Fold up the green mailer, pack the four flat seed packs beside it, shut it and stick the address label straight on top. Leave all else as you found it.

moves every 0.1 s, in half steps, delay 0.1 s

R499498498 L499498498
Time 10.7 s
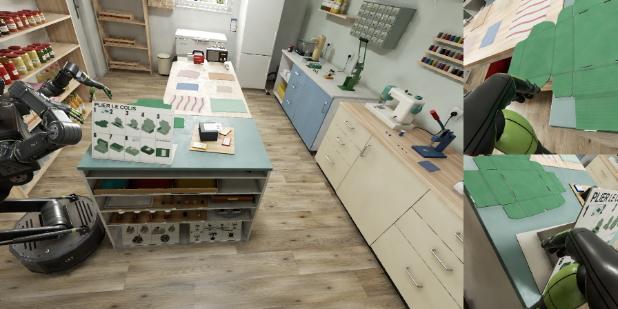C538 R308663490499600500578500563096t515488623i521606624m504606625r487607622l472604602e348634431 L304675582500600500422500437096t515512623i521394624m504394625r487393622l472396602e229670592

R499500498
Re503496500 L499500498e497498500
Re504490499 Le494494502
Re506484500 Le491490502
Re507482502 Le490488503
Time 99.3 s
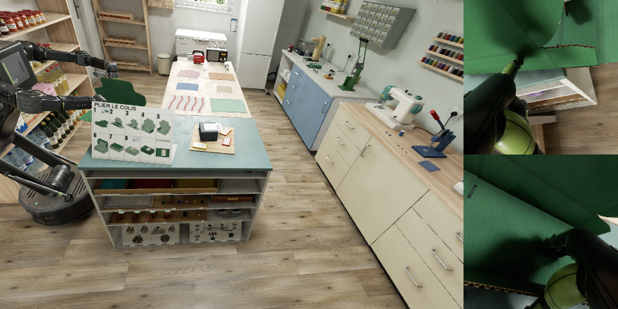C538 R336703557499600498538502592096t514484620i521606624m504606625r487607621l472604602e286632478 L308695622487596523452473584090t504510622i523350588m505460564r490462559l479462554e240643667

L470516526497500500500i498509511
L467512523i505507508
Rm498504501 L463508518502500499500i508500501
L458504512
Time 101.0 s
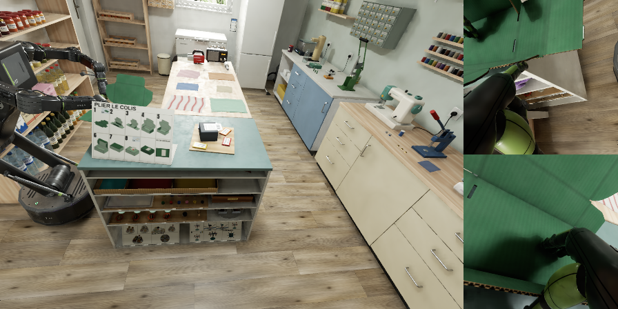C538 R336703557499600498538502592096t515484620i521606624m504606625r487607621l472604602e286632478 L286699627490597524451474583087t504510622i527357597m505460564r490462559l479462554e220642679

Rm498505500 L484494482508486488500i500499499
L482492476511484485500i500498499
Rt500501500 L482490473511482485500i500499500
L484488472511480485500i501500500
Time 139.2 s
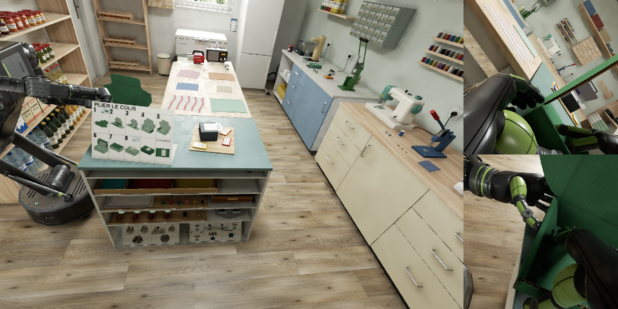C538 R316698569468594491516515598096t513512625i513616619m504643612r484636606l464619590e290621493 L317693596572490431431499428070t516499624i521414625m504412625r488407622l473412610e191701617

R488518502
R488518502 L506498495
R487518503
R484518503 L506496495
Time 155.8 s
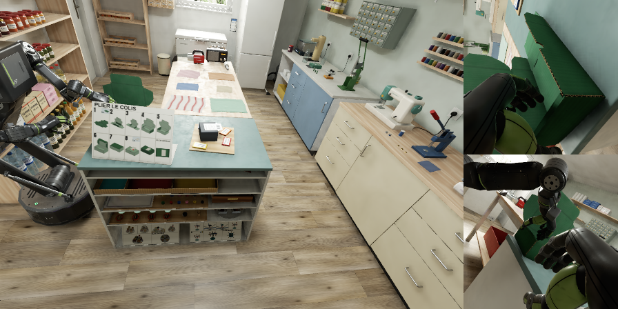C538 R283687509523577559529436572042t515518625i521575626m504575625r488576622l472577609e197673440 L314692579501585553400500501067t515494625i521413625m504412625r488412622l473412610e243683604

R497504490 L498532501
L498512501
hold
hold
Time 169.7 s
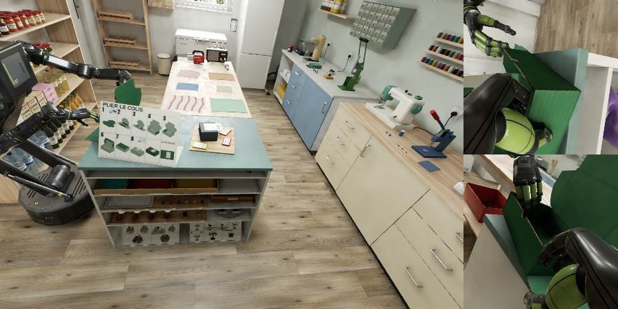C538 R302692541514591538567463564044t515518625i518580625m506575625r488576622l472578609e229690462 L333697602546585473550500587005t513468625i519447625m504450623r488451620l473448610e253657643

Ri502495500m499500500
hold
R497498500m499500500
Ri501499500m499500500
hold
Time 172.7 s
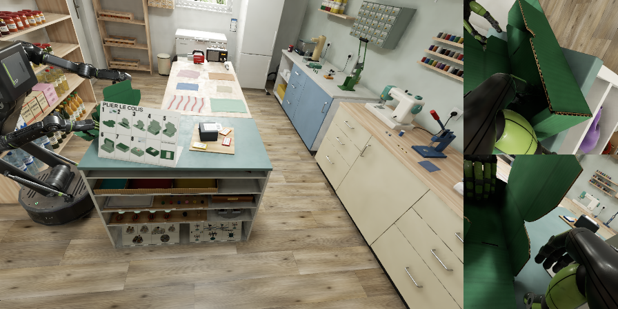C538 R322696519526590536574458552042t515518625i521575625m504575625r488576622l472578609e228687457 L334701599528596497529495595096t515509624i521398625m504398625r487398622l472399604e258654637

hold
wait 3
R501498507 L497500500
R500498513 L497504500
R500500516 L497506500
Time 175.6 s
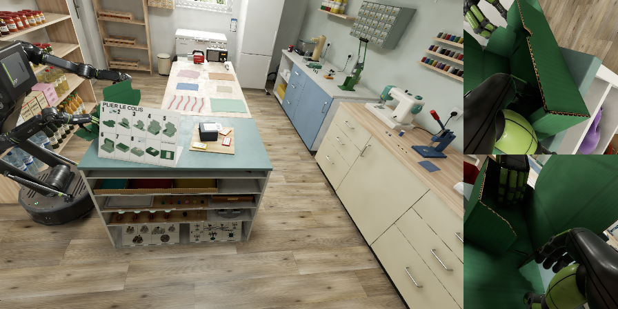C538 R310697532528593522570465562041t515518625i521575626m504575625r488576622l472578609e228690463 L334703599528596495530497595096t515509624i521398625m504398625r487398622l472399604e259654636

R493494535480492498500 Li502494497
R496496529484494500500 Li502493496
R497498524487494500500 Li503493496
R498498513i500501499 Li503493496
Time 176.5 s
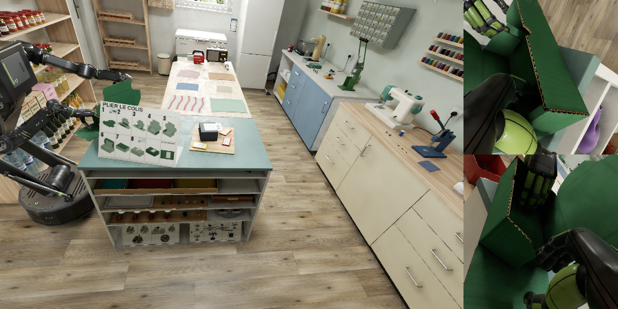C538 R309697539527596509565474572041t515518625i521575625m504575625r488576622l472578609e235691468 L334703599528596495529496596096t515509624i521394624m504398625r487398622l472399604e259654636

R503498519491500502500 Li502493496
R506498526484502503500m500502500 Li502494496
R506498529480502504500 Li502494496
R505496527480502507500 Li502495497
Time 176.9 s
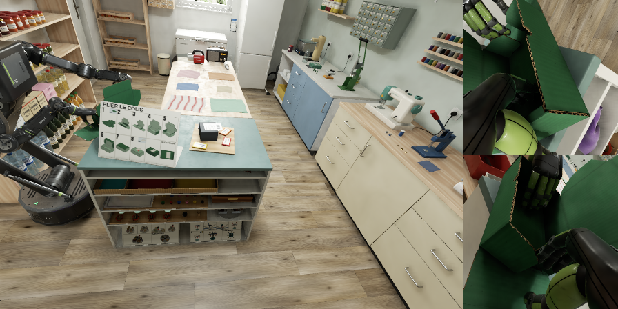C538 R310697543526597501566482573042t515518625i521575625m504575625r488576622l472578609e242691475 L334703599528596495529496596096t515509624i522392623m504398625r487398622l472399604e258654636

R505494525481500508500 Li502495497m500499501
R506496516484500506500 Li502496497
R502498509488500505500 Li502496497
R500498503494500502500m500499500 Li501496497
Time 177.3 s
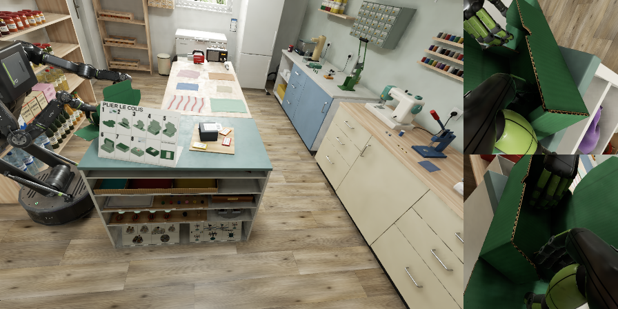C538 R311696547521597488567495574042t515518625i521575625m504576625r488575622l472578609e250689482 L334703599528596495529496595096t515509624i522392623m504398625r487398622l472399604e258654636

Li501496497
Li501496497m501498500
Li501496497
Li501497497
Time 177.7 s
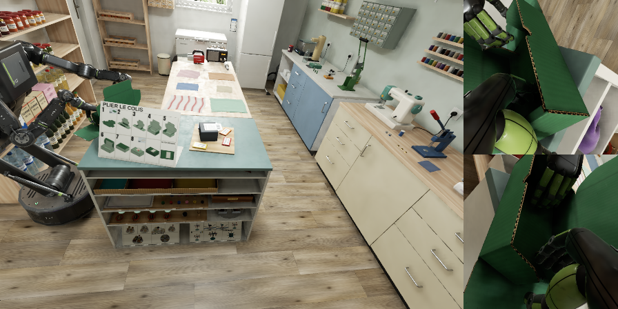C538 R311696548520597486567496574042t515518625i521575625m504575625r488575622l472578609e250688482 L334703599528596495529496596096t515509624i522392623m504398625r487398622l472399604e258654636

Li501497498
R499500493503500500500 Lm501498501
R497500481504498499500 Li501502501
R494500465509496498500 Li500504502
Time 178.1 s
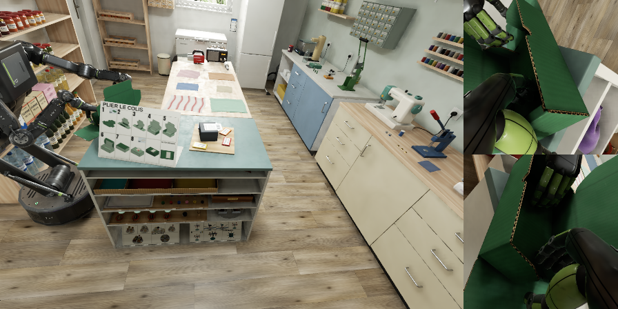C538 R311696546521597488567495574042t515518625i521575625m504575625r488575622l472578609e249689480 L334703599528596495529496596096t515509624i522390622m504398625r487398622l472399604e258654636

R491498452515496495500 Li499507503
R486500446517494496500 Li499507503m501497501
R481500447519490497500 Li499508503
R480498452520488499500e445494439 Li499508503m501496500
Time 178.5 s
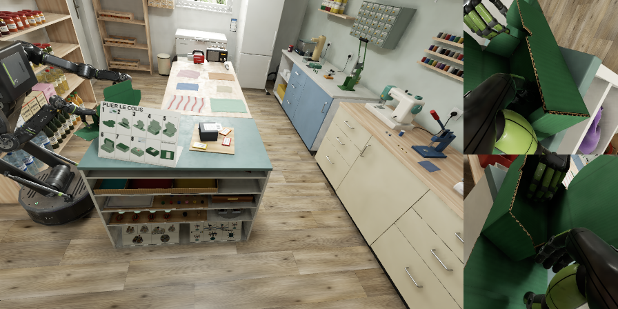C538 R309696535524597501562484577042t515518625i521575625m504575625r488576622l472578609e239688466 L334703599528596495529497596096t515509624i521393624m504400626r487398622l472399604e258654636

R479496457521486497500 Li499508503m501495500
R480494464519488497500 Li499509503
R485494473513490497500
R490496485507494499500 Li500508502m501494499
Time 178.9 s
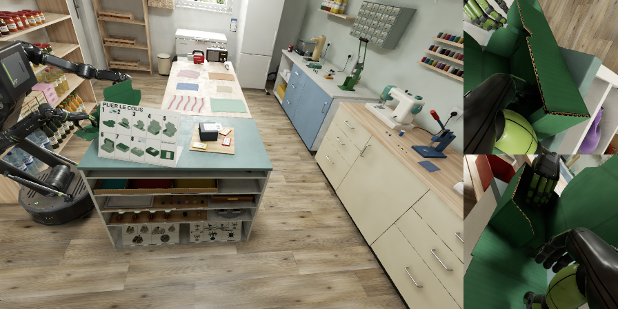C538 R305695528525596515555473579042t515518625i521575625m504575625r488576622l472578609e230686457 L334703599528596495530497595096t515509624i520396625m504399626r487398622l472399604e258654636

R493498495503498500500 Li500508502
R498498501 Li501508502m500498499
Li501509502m499503500
Li501509503
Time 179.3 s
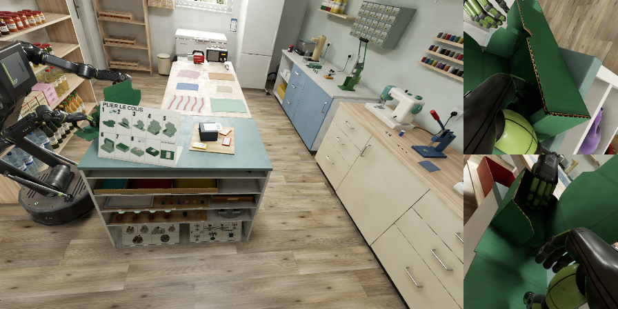C538 R304695527525595518554471579042t515518625i521575625m504575625r488576622l472578609e228685454 L334703599528596494530497595096t515509624i520396625m505394625r487398622l472399604e259654636

Li501510503m500503500
R497500500t500494500i500506500m500506500r500506500l500506500 L500508503
R494500490506496500500t500483500i500517500m500517500r500515500l500514499 L500492503i502510503m500501500
R488500476512490498500r500515500 L500470503
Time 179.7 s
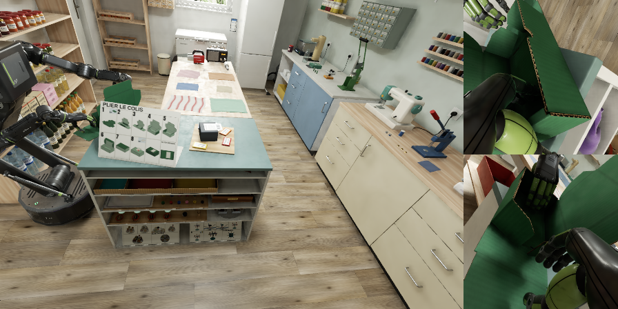C538 R304695526524595520553470579056t515512625i521582625m504582625r488583622l472586609e227684453 L334702599527596495530496595094t515509624i521401626m504397625r487398622l472399604e259654636

R479502463517486496500 L500444497e508474512
R474504454523484493500l500503499 L499424490498500501500i500496499
R474508454526482494500 L496416480491504505500i499493498
R478512459526482496500 L491422468484508509500i499493498
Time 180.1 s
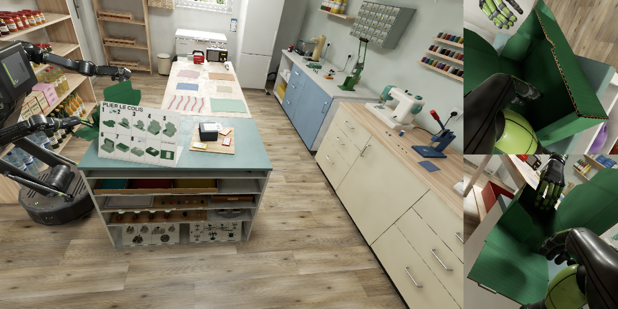C538 R299697518525589538542455579075t515501625i521592625m504592625r488592622l472593608e215678444 L334688596526596493531498595094t515509624i522403627m504398625r487398622l472399604e261648637

R480512462525482495500 L486440456483510511500
R480512464525484495500 L480462446483510511500
R477516467526486494500 L472482437488508510500i500497499
R474520470528488489500 L466496432494506508500
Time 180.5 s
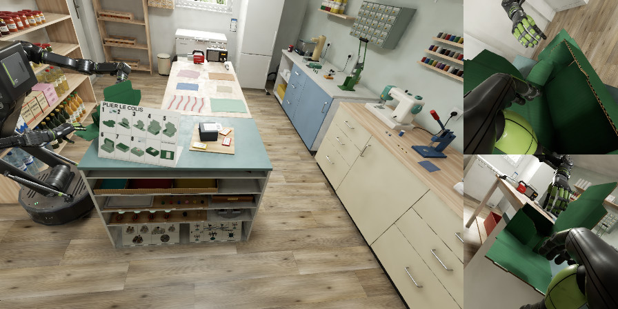C538 R295700510523579557531438573076t515501625i521592625m504592625r488592622l472594608e207681446 L330679584517597481537512592095t515509624i521400626m504398625r487398622l472399604e263646632

R477528473528490489500 L460500429495504507500
R479536476528490489500 L456502427494504508500
R485542479528490489500 L455504428494506508500e495524485
R490548485528490489500 L456510430495506507500
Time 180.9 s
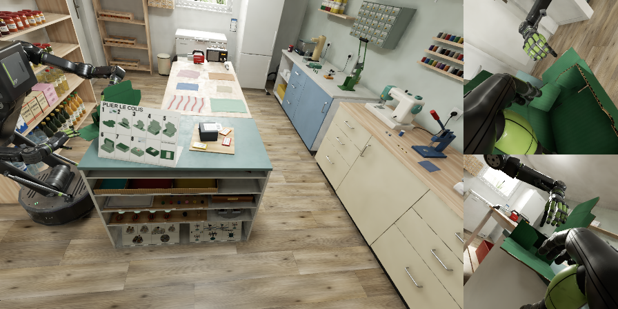C538 R291707504524562575520422559076t515501625i521592625m504592625r488592622l472594608e205688455 L321680568511597476539518590095t515509624i521401626m504398625r487398622l472399604e262652628

R493558495528492492500 L458524436497504505500
R500564506528494492500 L460534444498504504500
R502560512523494493500 L469536458498502504500
R502546512515496495500 L479528473498502504500
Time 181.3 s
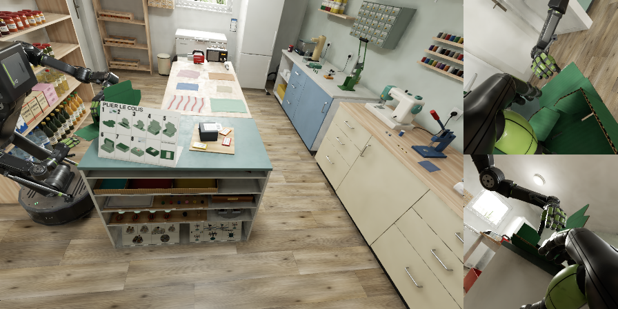C538 R291720505523543587512410542076t515501625i521592625m504592625r488592622l472594608e213694465 L313687555507597475541520589095t515509624i521401626m504398625r487398622l472399604e261658624

R499524508506498498500 L488514489
R497508503 L493502498
L496498501
R498498501498500501500
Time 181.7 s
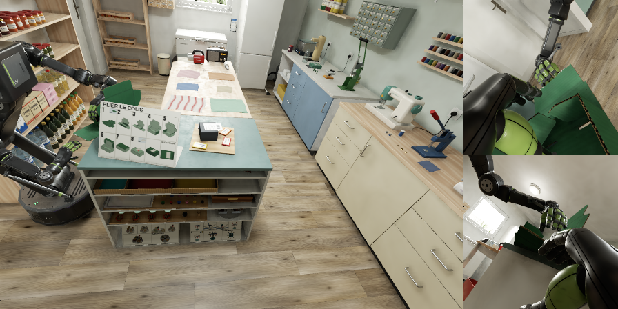C538 R291723506523540589510408539076t515501625i521592625m504592625r488592622l472594608e216695467 L312689553505597475541521589095t515509624i521401626m504398625r487398622l472399604e260660623

hold
Lt500504498i500492497m500494499r500493499l500495497
R501498507 L498504501t500506498i500491497m500493499r500492498l501496497
R502498514 L497512503i500492497l500496497
R504496523 L497522503r500498499l500496498
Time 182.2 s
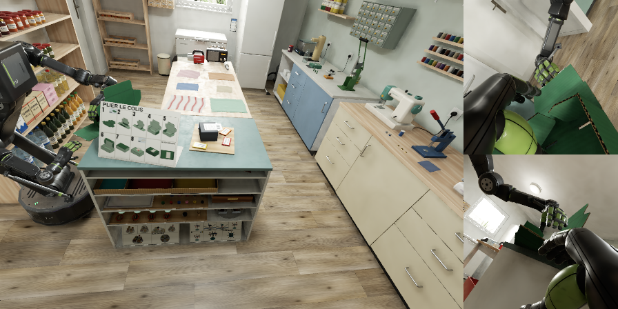C538 R291723506523541588511409539076t515501625i521592625m504592625r488592622l472594608e216695467 L312689553505597475541521589096t515512623i521397625m504393624r487392621l472396602e260660623

R508496528 L500528503l499496498
R510496531e508500509 L498530501l499497498
R509498529 L498530501
R507498523 L497524503
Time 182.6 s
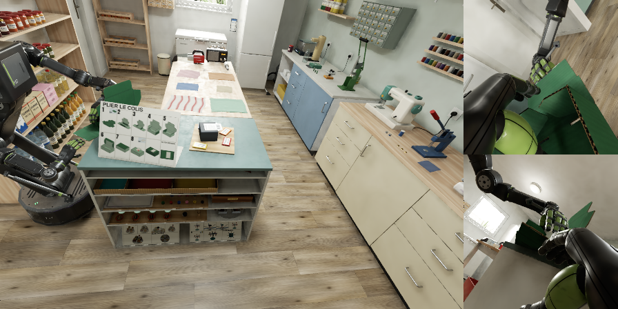C538 R293723513523541589511409539076t515501625i521592625m504592625r488592622l472594608e217695470 L312696553505597475541521589096t515515622i521395625m504391624r487390620l472394601e259662622

R504498517 L495516504l500499499
R503498510 L498508504
hold
Ll499498499
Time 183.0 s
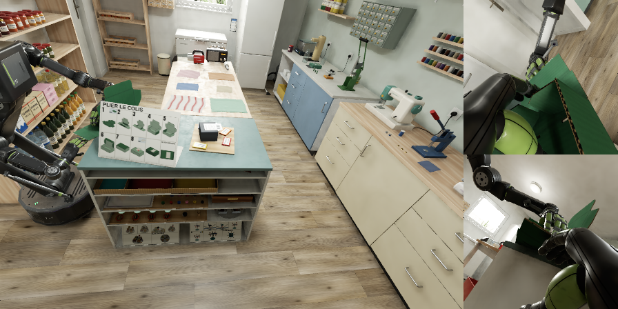C538 R295723515523541588511409539076t515501625i521592625m504592625r488592622l472594608e218696471 L312700553505597475541521589096t515515622i521395625m504391624r487390620l473396602e258663621

Ll499498499
L496496501l499498498
Ll500498499
L497500503l500498498
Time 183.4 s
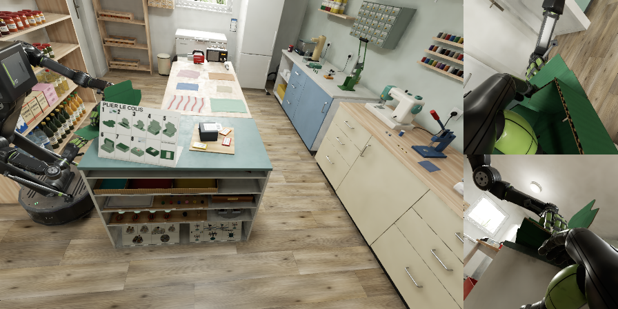C538 R295723515523541589511409539076t515501625i521592625m504592625r488592622l472594608e218696471 L312700553505597475541521589096t515515622i521395625m504391624r487390620l472395602e258663622

L498504501l499497498
L498508501
L498508501l499497498
L497506503
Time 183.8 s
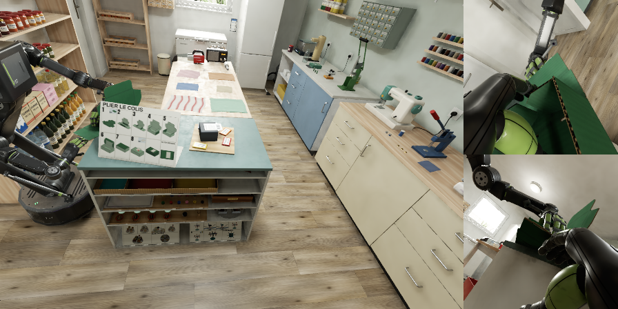C538 R295723515523541589511409539076t515501625i521592625m504592625r488592622l472594608e218696471 L312701553506597475541521589096t515515622i521395625m504391624r487390620l472394601e258664621

hold
Lt501499500
hold
hold
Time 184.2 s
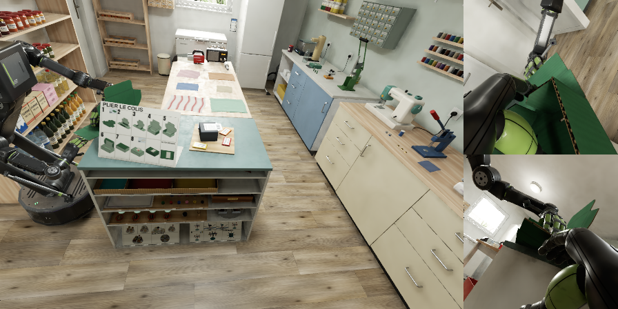C538 R295723515523541588511409539076t515501625i521592625m504592625r488592622l472594608e218696471 L312701553506597475541520589096t514516621i521395625m504391624r487390620l472394601e258664621

Lt502496501i501497499m500514502r500511502l500509505
Li501508503r499514503l497512506
Li502514504m499514502r497515503l496511506
Li502514503m499511501r498514501l495505502
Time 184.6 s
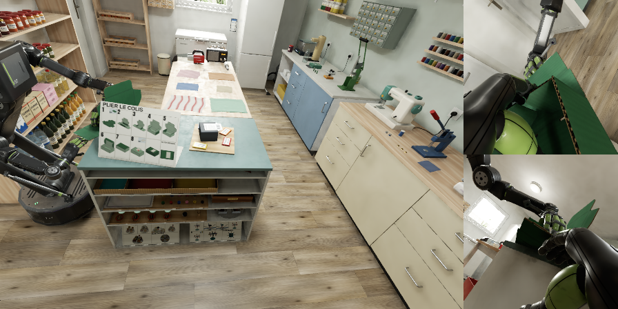C538 R295723515523541588511409539076t515501625i521592625m504592625r488592622l472594608e218696471 L312701553506597476542520589096t515515622i522400626m504404626r486402623l471405607e258664621

Li501515502m499510501r500514501l494501500
Lt501498500i500515501m500510501r501514500l499503501
Li499515500m500510500r501513499l503506501
Li499515499m500510500r501513499
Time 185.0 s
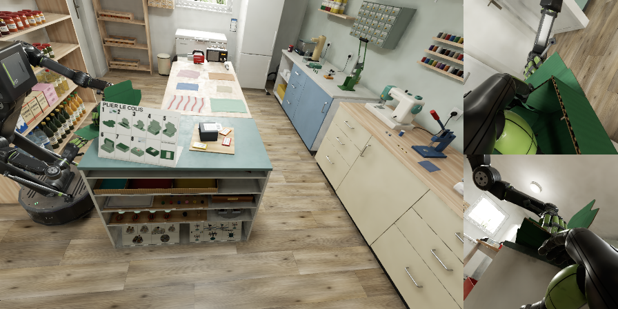C538 R295723515523541589511409539076t515501625i521592625m504592625r488592622l472594608e218696471 L312701554506597476542520589081t515515621i523420629m503417627r486420624l466409609e258663621

Li499514498m500510500r501511499l503504501
Li499512498m501510500r501510499l502505500
Li499509498m501510499r501510499
Li499506498m501510498r501510499
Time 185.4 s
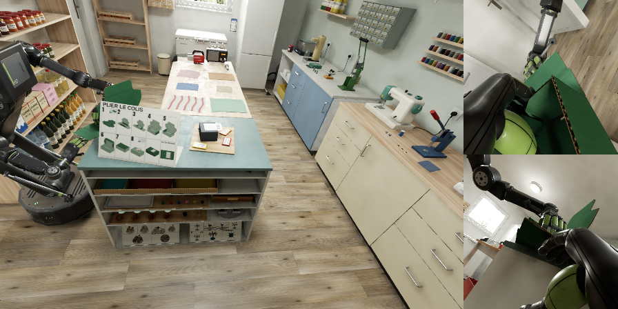C538 R295723515523541588511409539076t515501625i521592625m504592625r488592622l472594608e218696471 L312701553506597476542520589066t514515621i521437627m504430627r487433622l471417610e258664621

Lm500509498r501510498l501505500
Lr501509497
Ll501504500
Lr500499500
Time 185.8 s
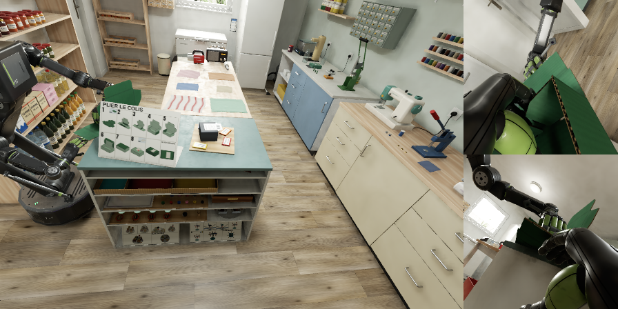C538 R295723515523541588511409539076t515501625i521592625m504592625r488592622l472594608e218696471 L312701553506597476542520589059t514515621i521441625m504440625r488445620l472423609e258664621

Lr499492502
R497494503 Lr499489503
R498486507 Lr500495501
R499476508 Lr501500500
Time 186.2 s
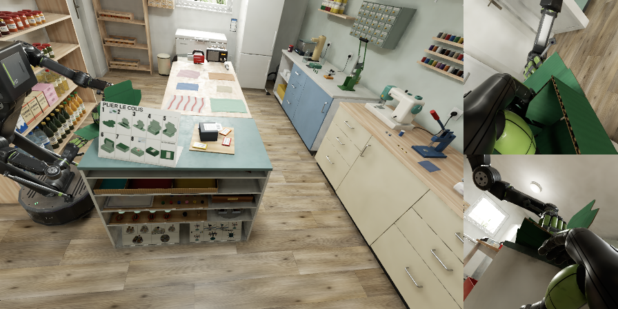C538 R295723515523541588511409539076t515501625i521592625m504592625r488592622l472594608e218696471 L312701553506597476542520589059t514515621i521442625m504440625r487438622l472423609e258664621

R501466507 Lr500502500
R500458503
R498456501
R498456504
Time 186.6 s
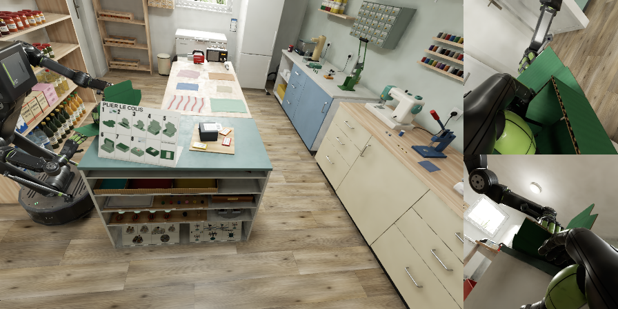C538 R295715516523541588511409539075t515501625i521592625m504592625r488592622l472594608e215696469 L312701553506597476542520589059t514515621i521442625m504440625r488438622l472423609e258664621

R499454508
R502454512
R506456513e497494490
R506460513
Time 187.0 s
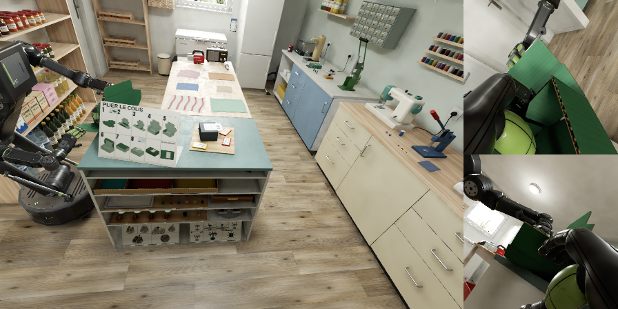C538 R295706518523541588511409539075t515501625i521592625m504591625r488592622l472594608e213695468 L312701553506597476542520589059t514515621i521442625m504440625r487438622l472423609e258663621

R505468512
R503478510
hold
hold
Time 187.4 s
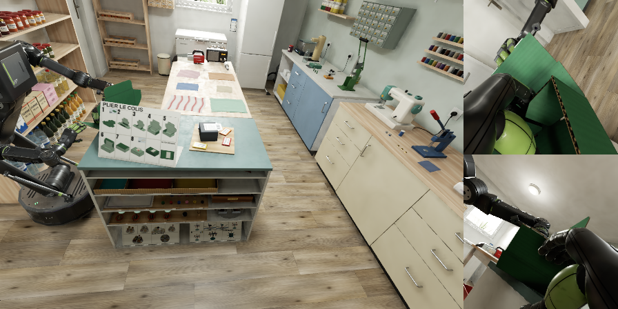C538 R297700520523541588511409539075t515501625i521592625m504591625r488592622l472594608e213695467 L312701553506597476542520589059t514515621i521442625m504440625r487438622l472423609e258663621

Rm500502501
hold
Rm500502500
hold
hold
R498496504
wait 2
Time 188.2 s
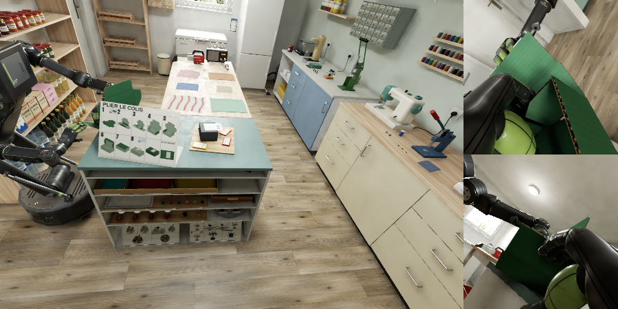C538 R297700520523541589511409539076t515501625i521592625m504592626r488592622l472594608e213695467 L312701553506597476542520589059t514515621i521442625m504440625r487438622l472423609e258663621

R501492504 L497504503494500502500
R503484510498502501500 L498502504491500505500
R506476516 L500500506488498508500
R507472520500502500500 L501498507484500509500
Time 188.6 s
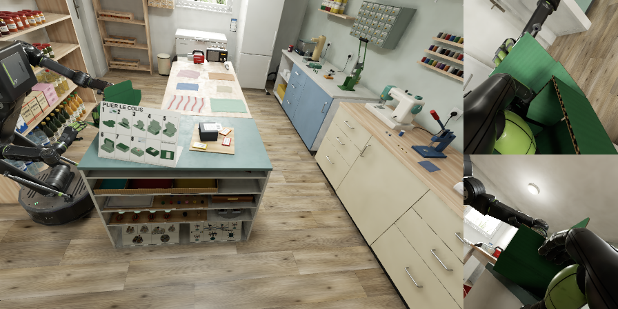C538 R298697522523541588512409540076t515501625i521592625m504592626r488592622l472594608e214695467 L312700554504596472541524588059t514515621i521442625m504440625r487438622l472423609e258664621

R510472523m499501499 L502498509482500510500
R512474524 L501498507482500510500r500501499
R514476525 L499498508482500510500r500502498
R512476526 L500498506481500511500
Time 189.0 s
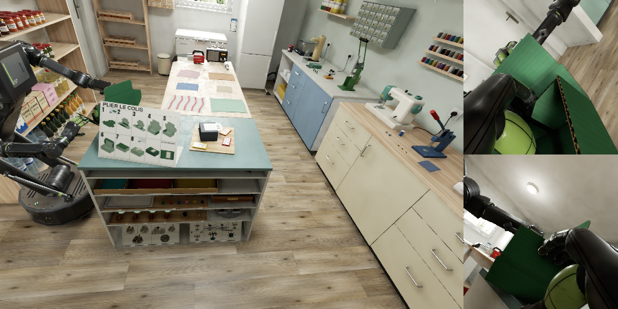C538 R301692527524541588512409539076t515501625i521592625m504592625r488592622l472594608e216695469 L313698555499592461539536585059t515514621i521442625m504440625r487439621l472423609e258664620

R511478528 L500498506481500511500r500502499
R512480529 L498500507481500508500
R513482531m501500501 L498500507481500508500i501501500r500500501
R515486530m501499501r500502500 L498500507482500510500r500499502
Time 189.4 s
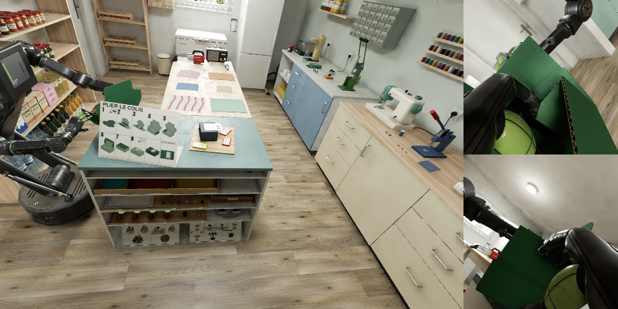C538 R304688533524541588512409539076t515501625i521592625m504593625r488591622l472594608e220696471 L313696556493587450537548580059t514515621i521442625m504440625r487439621l472423609e258664619

R515488530 L498500507481500511500r501499502
R513490531 L499500508482500510500r501499501
R511494525 L500502506484500509500
R507496518 L497504503488500508500i499501500r500501498
